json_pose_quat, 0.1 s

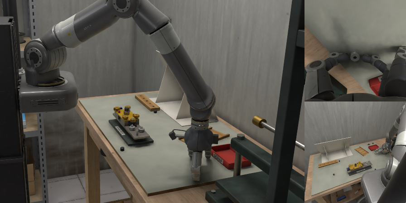R 548 -306 16, 1 0 -100, 43 90 0, 35, tips 0 -31 158, 30 122 159, 0 28 160, -30 124 157. Base. Camera 54 -1498 707, 25 91 -32, 97 -25 3
{"arm": {"position": [0.548, -0.306, 0.016], "rotation": [0.004, 0.222, 0.975, 0.001], "gripper": 0.035, "thumb": [0.000, -0.031, 0.158], "index": [0.030, 0.122, 0.159], "middle": [0.000, 0.028, 0.160], "ring": [-0.030, 0.124, 0.157]}, "base": [0.000, 0.000, 0.000]}

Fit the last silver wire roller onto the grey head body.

{"arm": {"position": [0.549, -0.306, 0.014], "index": [0.030, 0.125, 0.157], "middle": [0.000, 0.028, 0.159], "ring": [-0.030, 0.124, 0.158]}}
